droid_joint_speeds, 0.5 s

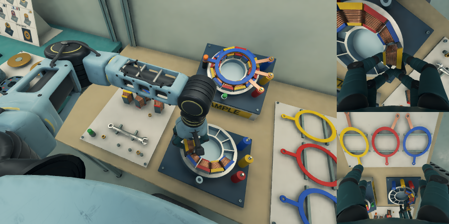R joints 134 74 -119 111 -75 98 36, 414 -341 1131, 0 0 -100, -100 0 0, 112, tips 19 -66 131, 19 66 131, -19 66 131, -19 -66 131. L joints 78 31 -89 123 78 -90 32, 334 44 967, 0 -2 -100, -50 87 -2, 26, tips 19 21 130, 19 -22 131, -19 -3 129, -19 6 129. Torso joints 753. Base. Camera 119 25 1441, 51 21 -83, 38 -93 0

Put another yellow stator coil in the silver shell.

[0.00, 0.00, 0.00, 0.00, 0.00, 0.00, 0.00, 0.00, 0.000, 0.000, 0.000, 0.000, 0.000, 0.000, 0.000, 0.000, 0.000, 0.000, 0.000, 0.000, -0.02, -0.03, -0.02, -0.03, -0.04, 0.02, 0.00, 0.90, 0.000, 0.000, 0.000, 0.000, 0.000, 0.000, 0.000, 0.000, 0.000, 0.000, 0.000, 0.000, 0.000, 0.000, 0.000, 0.000]
